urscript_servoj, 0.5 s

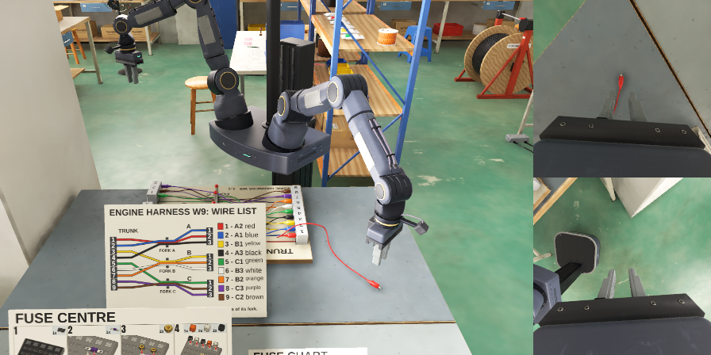R joints 16 2 -26 94 -15 71 -54, 304 -503 331, 0 0 -100, 26 -97 0, 23. L joints 61 45 -6 57 -5 60 29, 303 721 113, 0 0 -100, 100 2 0, 23. Torso joints 586. Base. Camera 1110 1080 878, -61 -60 -52, -70 71 0
servoj([0.2830, 0.0312, -0.4469, 1.6391, -0.2533, 1.2452, -0.9401]) # right
rq_move(201) # right
servoj([1.0642, 0.7818, -0.0999, 0.9930, -0.0849, 1.0511, 0.4994]) # left
rq_move(201) # left
set_torso([0.586])
set_base([0.000, 0.000, 0.0000])

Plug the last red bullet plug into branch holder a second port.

servoj([1.0798, 0.8952, -0.1058, 0.9974, -0.0741, 0.9330, 0.5036]) # left
set_base([0.000, 0.000, 0.0001])
